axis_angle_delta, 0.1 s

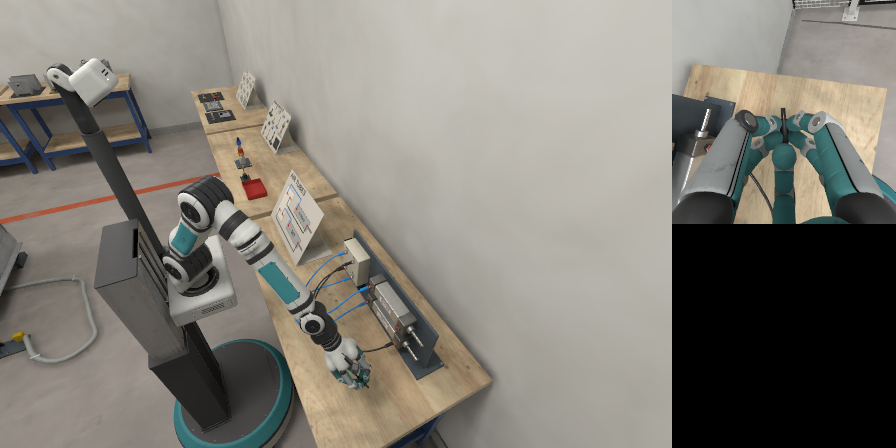R 432 -505 161, 35 -49 -80, -60 54 -59, 18, tips 0 -18 147, 17 -6 147, 9 8 145, 12 -17 93, -7 -4 141. Base. Camera 197 -819 1090, 33 68 -65, 90 -43 1

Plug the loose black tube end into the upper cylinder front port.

position: 0.3 0.4 -0.2; rotation: -0.28 -0.66 0.70 2.9; gripper: 0.3; thumb: 0.0 0.0 0.0; index: 0.0 0.0 0.0; middle: -1.2 -1.0 -0.9; ring: 0.0 0.0 0.0; little: 1.2 0.7 -1.0
base: 0.0 0.0 0.0
